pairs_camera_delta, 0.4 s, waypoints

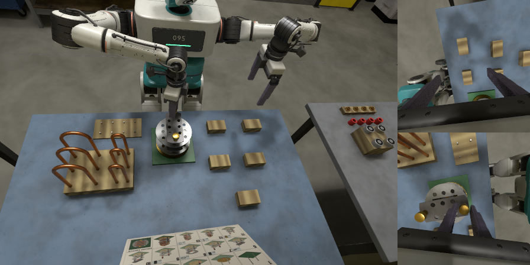R -103 -88 858, -14 52 84, 19 -82 54, 35. L 233 -175 857, -15 53 84, 14 85 -51, 128. Base. Camera 872, 15 -53 -84

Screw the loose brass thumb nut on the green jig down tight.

R: position x=+0 y=+0 z=+1 rotation rx=+7.6 ry=-28.0 rz=-44.7 | L: position x=+0 y=+0 z=+1 grip=+1 | base forward=+0 left=+0 turn_left=+0.0
